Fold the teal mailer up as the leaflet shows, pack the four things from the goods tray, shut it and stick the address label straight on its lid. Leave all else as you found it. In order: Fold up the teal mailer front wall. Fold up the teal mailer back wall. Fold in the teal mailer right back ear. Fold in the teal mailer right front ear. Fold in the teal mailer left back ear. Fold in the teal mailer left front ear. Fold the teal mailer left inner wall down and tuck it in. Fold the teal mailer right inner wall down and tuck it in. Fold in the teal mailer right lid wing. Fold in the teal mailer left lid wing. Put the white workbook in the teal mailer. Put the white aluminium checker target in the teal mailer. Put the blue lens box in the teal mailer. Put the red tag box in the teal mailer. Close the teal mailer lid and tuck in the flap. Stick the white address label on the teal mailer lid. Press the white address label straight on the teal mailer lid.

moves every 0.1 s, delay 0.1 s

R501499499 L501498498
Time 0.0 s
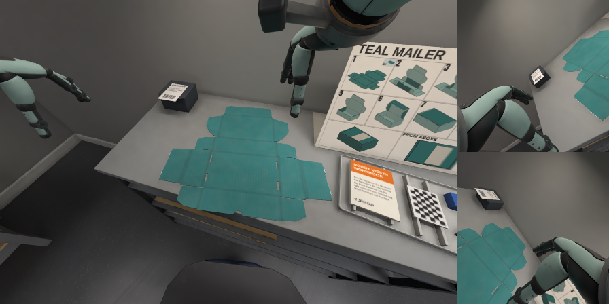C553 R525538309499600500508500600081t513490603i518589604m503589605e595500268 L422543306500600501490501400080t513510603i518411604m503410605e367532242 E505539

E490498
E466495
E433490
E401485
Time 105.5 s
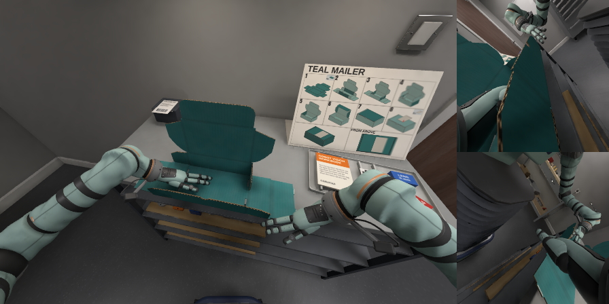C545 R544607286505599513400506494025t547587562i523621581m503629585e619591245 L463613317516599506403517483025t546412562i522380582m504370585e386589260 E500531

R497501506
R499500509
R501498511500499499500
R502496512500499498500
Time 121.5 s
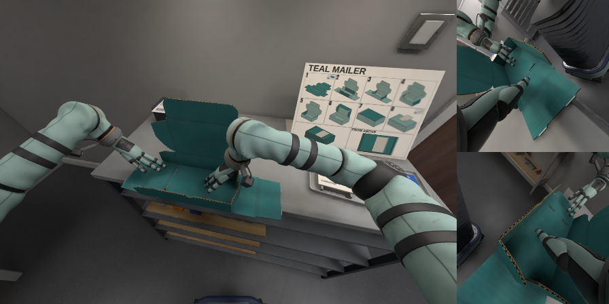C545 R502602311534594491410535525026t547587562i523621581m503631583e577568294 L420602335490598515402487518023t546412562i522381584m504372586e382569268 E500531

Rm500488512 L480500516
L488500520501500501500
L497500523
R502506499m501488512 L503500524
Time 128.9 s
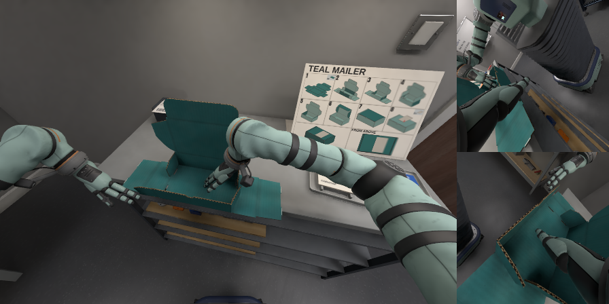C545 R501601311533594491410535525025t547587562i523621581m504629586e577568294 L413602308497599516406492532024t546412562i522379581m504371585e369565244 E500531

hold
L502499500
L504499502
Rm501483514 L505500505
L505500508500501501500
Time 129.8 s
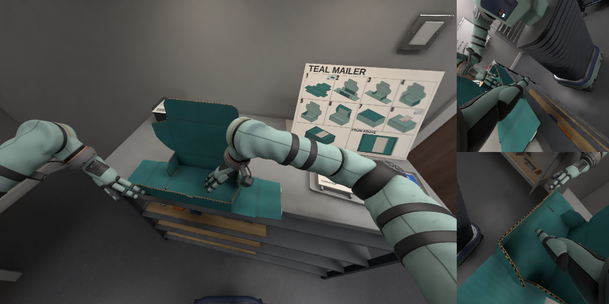C545 R501601311533594491410535525025t547587562i523621581m504628586e577568294 L415603313496599516406491534024t546412562i522379581m504371585e371567250 E500531

L505499513500503501500m499501501
L505499512501503501500
L506500512501503502500m497501502
L508501511501503502500
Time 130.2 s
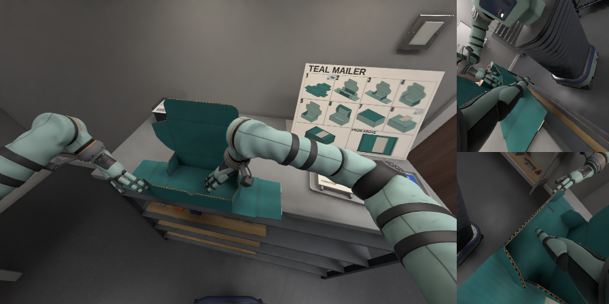C545 R501601311533594491410535525025t547587562i523621581m504628586e577568294 L416603319496599516409490539025t546412562i522379581m506371585e374568257 E500531

L509500511501503501500
L510500510501503501500m496503503
Rm501482516 L511499509501503502500m496504503
L511499508501504501500
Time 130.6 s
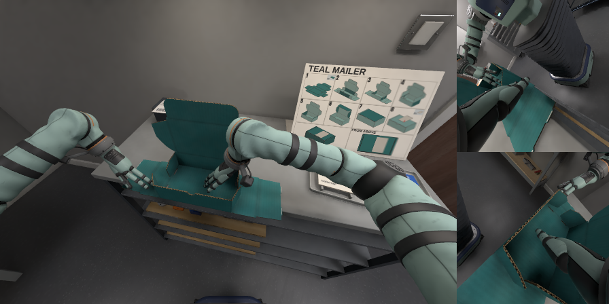C545 R501601311533594491410535525025t547587562i523621581m504628586e577568294 L420604324495598517411488544024t546412562i522379581m504372587e378569262 E500531

L512499507500505500500m498499498
Rm500483515 L512499506500505500500
L513499506500505500500
L513499505500505500500m499498498
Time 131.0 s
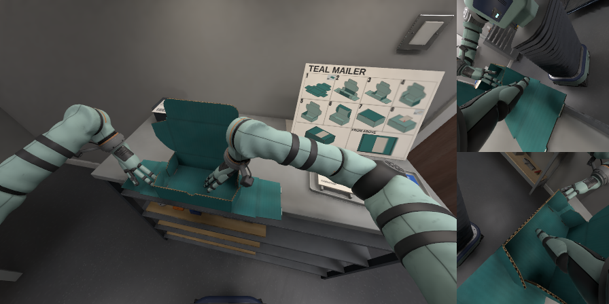C545 R501601311533594491410535525025t547587562i523621581m504628586e577568294 L425604327496598518415487551023t546412562i522379581m502374588e382570268 E500531

L513499504501505500500m499498498
L514498503501505500500m500498498
Rm501483514 L514499503500505500500m500498498
Rm501484514 L514499502500505500500m500498498
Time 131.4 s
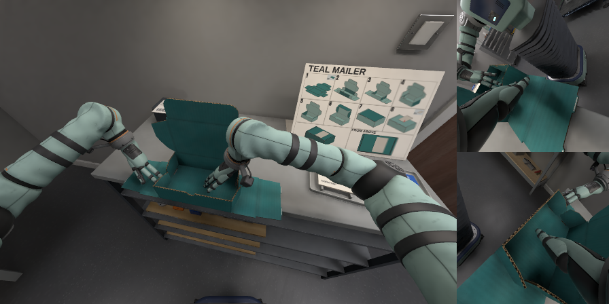C545 R501601311533594491410535525025t547587562i523621581m504629586e577568294 L430604329497598519419487557023t546412562i522379581m503373587e386570272 E500531

L514499501500505500500m500498498
L513498500500505500500m500498498
L511498499500504500500m500498497
L510499498500503500500m500498497
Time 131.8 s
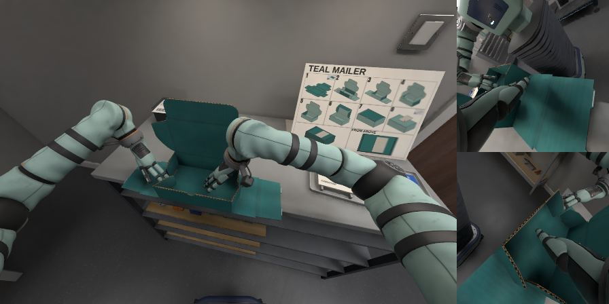C545 R501601311533594491410535525025t547587562i523621581m504629586e577568294 L436604330498598519424487564024t546412562i522379581m503371586e389570275 E500531

L508499498500503500500m500498498
Lm500498498
Rm500484514 Lm500499499
hold
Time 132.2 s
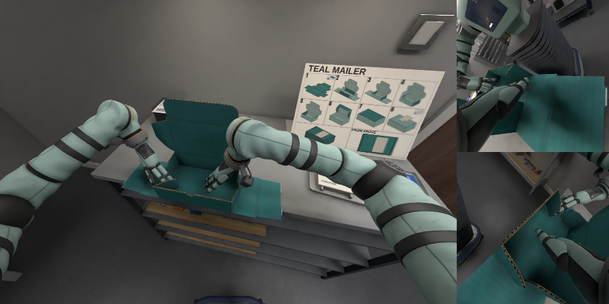C545 R501601311533594491410535525025t547587562i523621581m504629586e577568294 L439604329499598519427487567025t546412562i522379581m504370584e391571276 E500531

Rm500484513 Lm500499500
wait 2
L495499501500497500500m500499499
Rm501483514 L488499501500494500500m500499498
L482499499500492500500
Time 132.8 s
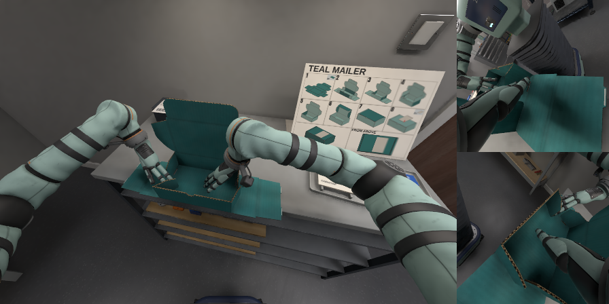C545 R501601311533594491410535525025t547587562i523621581m504629585e577568294 L438604330499598519425487565025t546412562i522379581m503370585e390570276 E500531

Rm500482515 L479499497500491500500m500500501
L478499495500491500500m500498498
L478499494499491500500e489502486
L477499495498492499500m501500500
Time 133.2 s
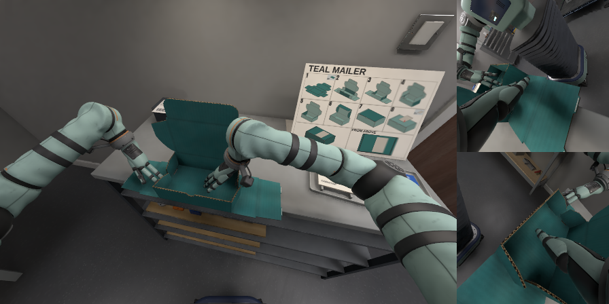C545 R501601311533594491410535525025t547587562i523621581m503628585e577568294 L429604329497598519417487555025t546412562i522379581m503370585e385570270 E500531

Rm501482515 L477499496497493498500m500501501
L476499497496493497500m500502502
Rm501482516 L476500497496494497500m500501501
L476499498496494498500
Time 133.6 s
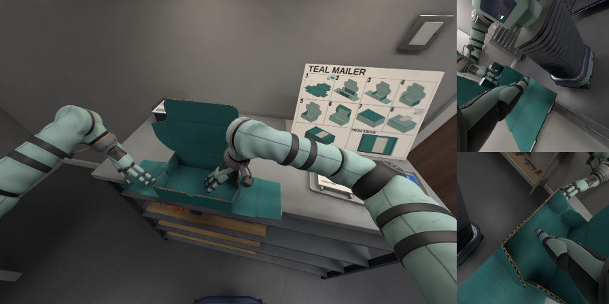C545 R501602311533594491410535525025t547587562i523621581m503628585e577568294 L418604327498599514411492545024t546412562i522379581m504371585e380569265 E500531

L477499498496493498500
Rm501483515 L477500497496493497500
L477500496496493497500
Rm501484514 L477500494497492497500
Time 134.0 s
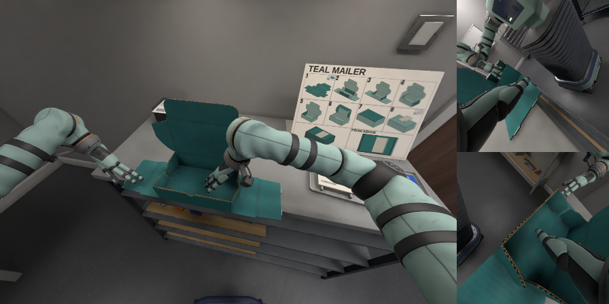C545 R501602311533594491410535525025t547587562i523621581m504628586e577568294 L407604326502600508407499536024t546412562i522379581m504371586e377567262 E500531

L478501492497491497500
L480502489497490498500
L481503487497490498500
L481504487498491497500
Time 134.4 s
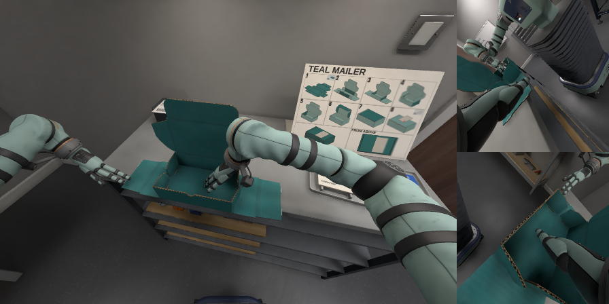C545 R501602311533594491410535525025t547587562i523621581m504629586e577568294 L397605322506600504403505523024t546412562i522379581m504371586e374566256 E500531

L482506488498490497500
L485510490497491497500
L490515493497493498500
L498517496499495499500
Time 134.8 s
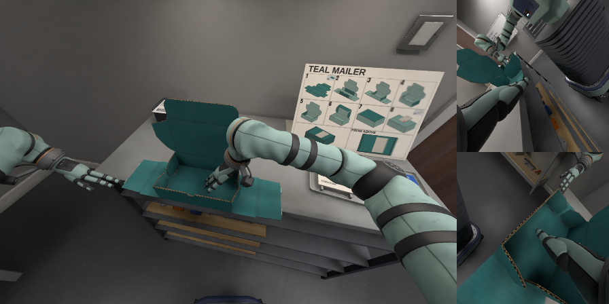C545 R501602311533594491410535525025t547587562i523621581m504629586e577568294 L389609317511599501401511508024t546412562i522379581m504371586e371566250 E500531

L505516498
L513509498
Rm501485513 L518503497
L516500497
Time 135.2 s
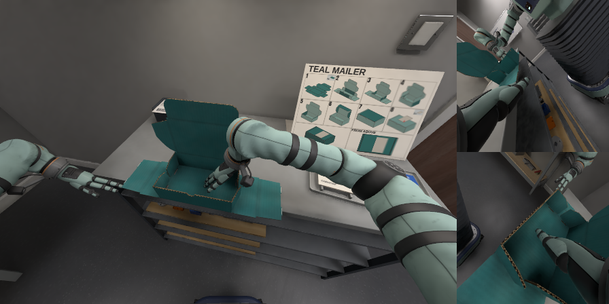C545 R501602311533594491410535525025t547587562i523621581m504628586e577568294 L390616316512599501401512504024t546412562i522379581m504371586e371570248 E500531

Rm500485513 L512499497
L507499498
hold
hold
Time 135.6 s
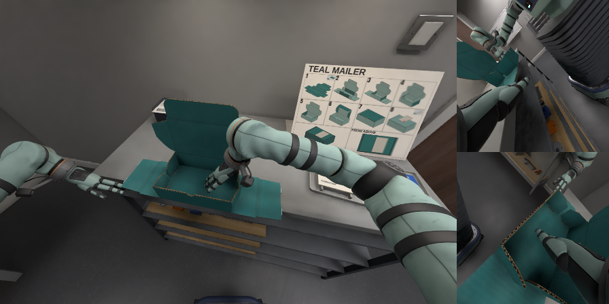C545 R501602311534594491410535525025t547587562i523621581m504629586e577568294 L395616315511599501401511504024t546412562i522379581m504371586e370570246 E500531

L501493500
L501487500500501501500
L501483500500501502500
L502481500
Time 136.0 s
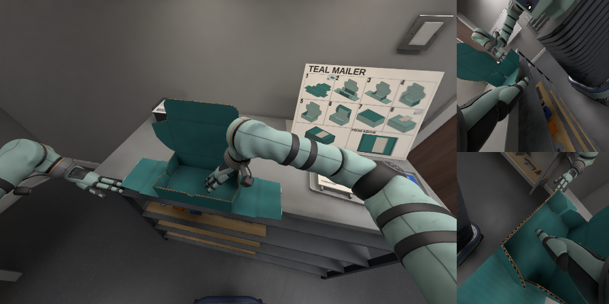C545 R501602311533594491410535525025t547587562i523621581m504629586e577568294 L395614315511599501401511504024t546412562i522379581m504371586e370569246 E500531

L503479500499501501500
L504479500499501502500
Rm501485513 L506480500500501502500m500499499
L506480499
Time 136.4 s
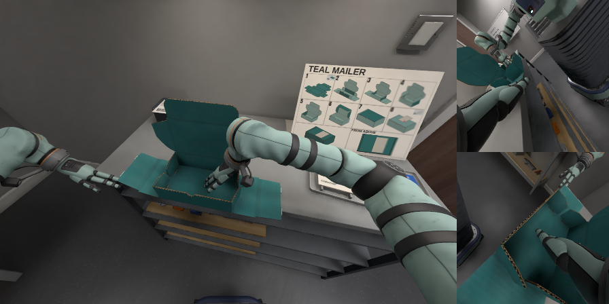C545 R501602311534594491410535525025t547587562i523621581m504629586e577568294 L396605315508600500400508505024t546412562i522379581m504372586e369564247 E500531

L508480499500501501500m500499498
L510481499500501502500m500500499
L511482499500501502500m500499498
L511482500500501502500
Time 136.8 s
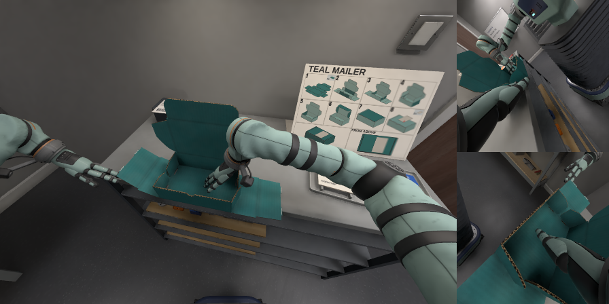C545 R501602311534594491410535525025t547587562i523621581m504629586e577568294 L399597315505600500400505507024t546412562i522379581m504372586e369559247 E500531

L512483501500501502500m499499499
L513484501500501502500
Rm501486513 L514484501500501502500
L515484502500501502500
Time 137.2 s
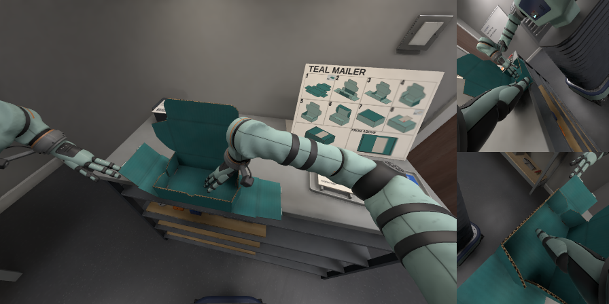C545 R501602311534594491410535525025t547587562i523621581m504629586e577568294 L404590315501600500400501509024t546412562i522379581m504372587e369556249 E500531

L516486503501501502500
L516487503501501502500m500498498
Rm500485513 L517488503500501502500
L518489503500501502500
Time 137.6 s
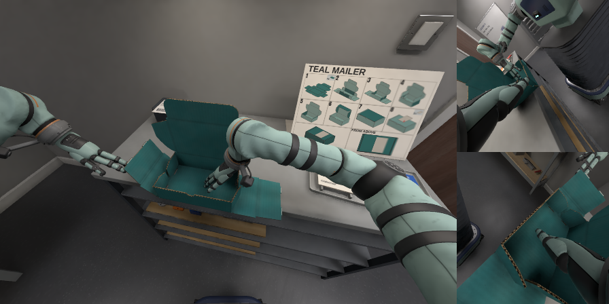C545 R501602311534594491410535525025t547587562i523621581m504629585e577568294 L410584316498600501401498510024t546412562i522379581m504372587e370554253 E500531

L518490503500501502500m499498497
L519491503500501502500m499498497
L520492503500501502500
L520494503501501502500m499498498
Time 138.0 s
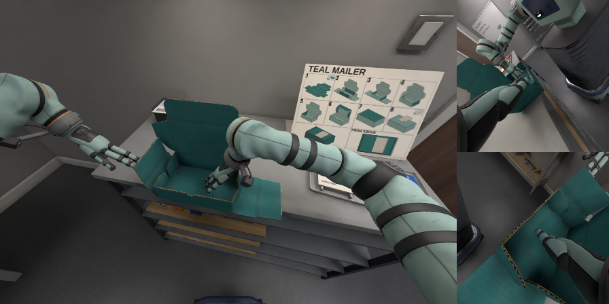C545 R501602311534594491410535525025t547587562i523621581m504629586e577568294 L418580318494600501401494512024t546412562i522379581m504371585e373553258 E500531

L518495502501501502500m500497498
L516496502500501502500
L513497502m500499500
Rm501486513 L510498501500500501500m500501501
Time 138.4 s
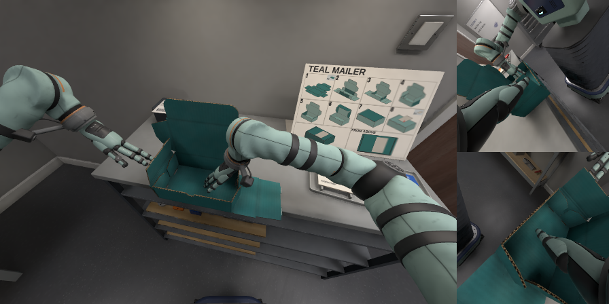C545 R501602311534594491410535525025t547587562i523621581m504629585e577568294 L425578319491600502401490514025t546412562i522379581m504369583e375553263 E500531

L506498500
L503499500m500503503
Lm500499498
hold
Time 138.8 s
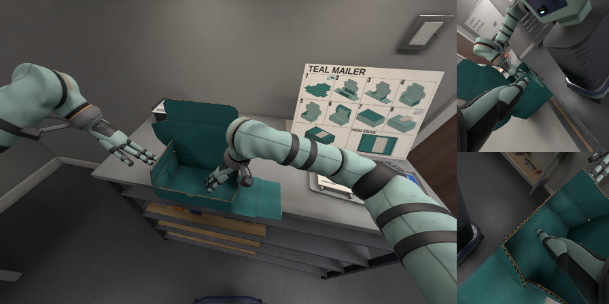C545 R501602311534594491410535525025t547587562i523621581m504629585e577568294 L428578319490599502401490514023t546412562i522379581m504373588e376553264 E500531

Lm500496494
hold
Lm499496494
Rm500485514 Lm499496493
Lm500497497
Lt509507504i499504505m500499498
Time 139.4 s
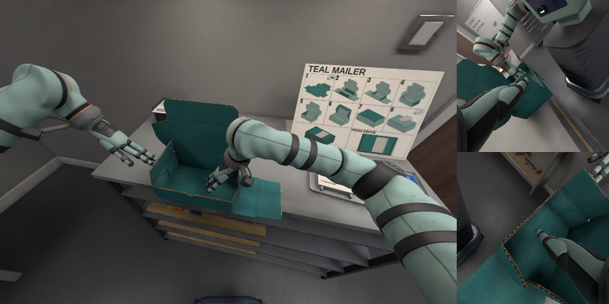C545 R501602311534594491410535525025t547587562i523621581m504629586e577568294 L428578319490599502401490514023t546412562i522379581m503373588e376553264 E500531

Lt520528517i498513513m500509508
Lt512553532i496524519m500522514
Rm501486513 Lt484572538i497525517m500531516
Lt451574526i498519511m500528510
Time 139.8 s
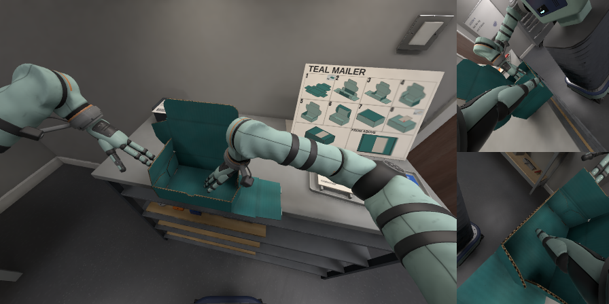C545 R501602311534594491410535525025t547587562i523621581m504629586e577568294 L428578319490599502401490514036t564436578i520392593m503382596e376553264 E500531

Lm500517504
Lt471527499m500510501
Lt488510497
Rm500486513 Lt495497500i500503501m500504500
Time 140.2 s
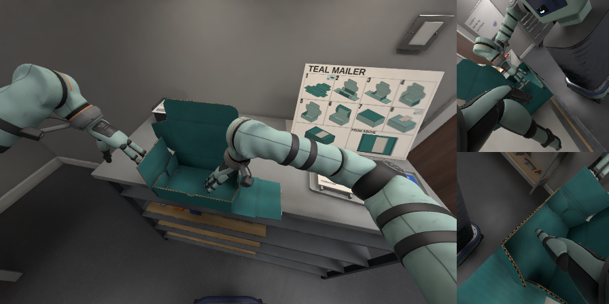C545 R501602311534594491410535525025t547587562i523621581m504629586e577568294 L428578319490599502401490514080t518506605i518410604m503411606e376553264 E500531

L504498500500501498500t497490501i500508502m500507500
Rm500486512 L508497500500501496500t499485501i500511501m500511500
L512498501499502494500t500487500i500513500m500511500
L514498501498502492500t500491500i500510500m500511500
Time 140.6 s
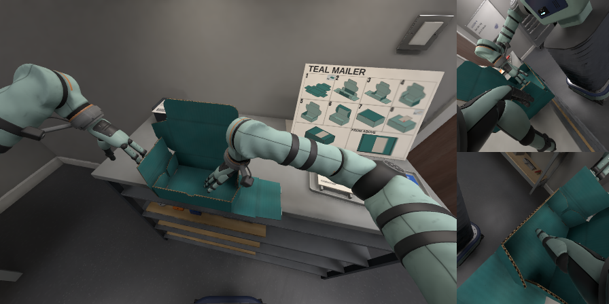C545 R501602311534594491410535525025t547587562i523621581m504629586e577568294 L430578319493600502401493514068t513500605i518418606m503420606e377554265 E500531

L514498501498502491500i500504500m500505500
Rm501486513 L514499500499502491500i500504500m500504500
L515499500499502491500i500504500
L515499500498502490500i500499500m500501500
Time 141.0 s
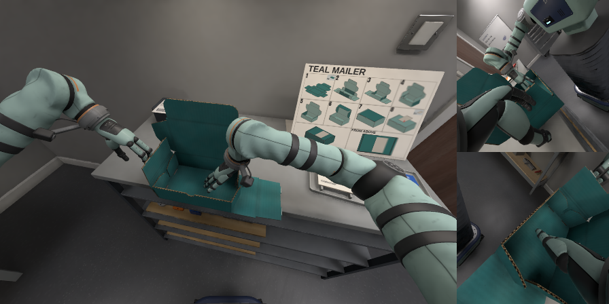C545 R501602311534594491410535525025t547587562i523621581m504629585e577568294 L436577320506600499402506518050t513491605i518428606m504430606e378557266 E500531

L514499500498502490500t500494500i500501500m500502500
L514500500498502490500t500499500i500501500m500500499
L513503499498501489500t500501500
L513505498498500488500m500497500
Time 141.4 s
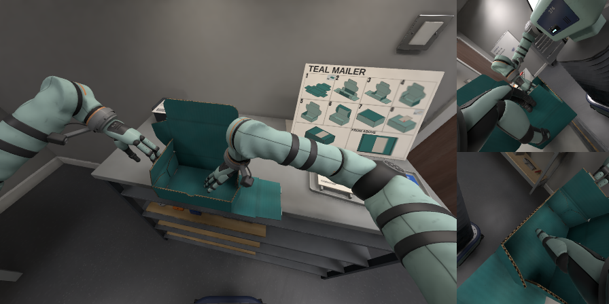C545 R501602311534594491410535525025t547587562i523621581m504629585e577568294 L442577320521598496404521521044t513488605i518430606m504433605e380562268 E500531

L512507497498500489500
L511508497498500490500
L511510498498500492500
L511511498499500493500m500501500
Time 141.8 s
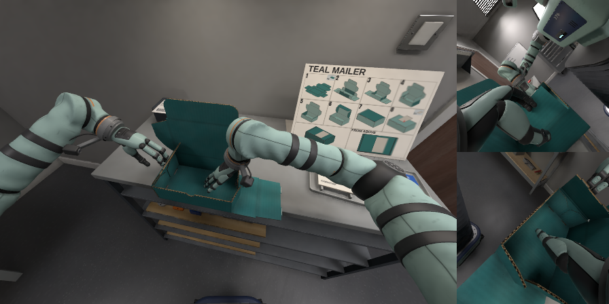C545 R501602311534594491410535525025t547587562i523621581m504629585e577568294 L448580319537593493410538520046t513490605i518433606m504430605e381570267 E500531

L510511498499500495500
L509511498i500497500
L507511498501500503500
L505511499502500507500m500499500
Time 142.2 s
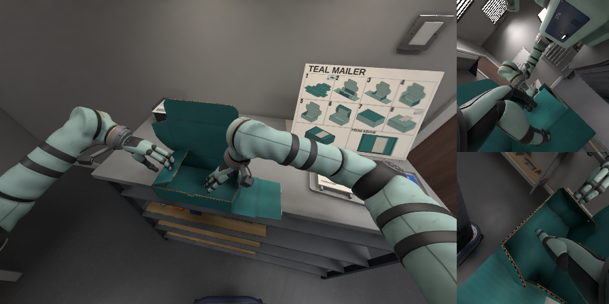C545 R501602311534594491410535525025t547587562i523621581m504629585e577568294 L452585318544589491413545519046t513491605i518432606m504432605e383575266 E500531

L504509499501500507500
Rm500485514 L503506499501500506500i500501500
hold
hold
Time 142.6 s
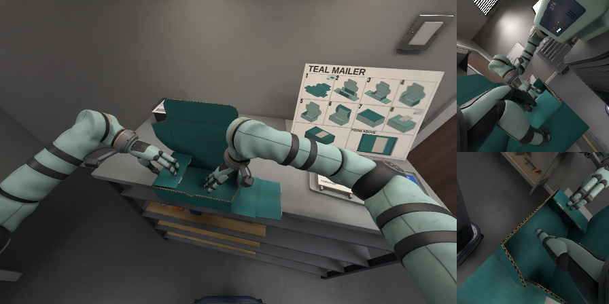C545 R501602311534594491410535525025t547587562i523621581m504629585e577568294 L453590317536593493409536520048t513491605i518430606m504431605e383575267 E500531

L500500500500500501500m500499501
hold
L501499500
hold
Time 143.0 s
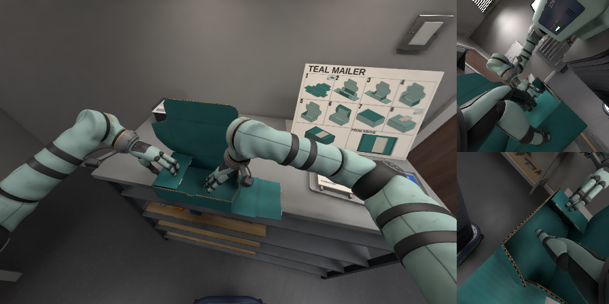C545 R501602311534594491410535525025t547587562i523621581m504629586e577568294 L453590317534594493409535520048t513491605i518431606m504430605e383575267 E500531

hold
L502501500501500503500t500498500i500503500m500503500
L504503499502500507500t500496500i500505500m500505500
L504504499502499511500t500496500i500505500m500505500
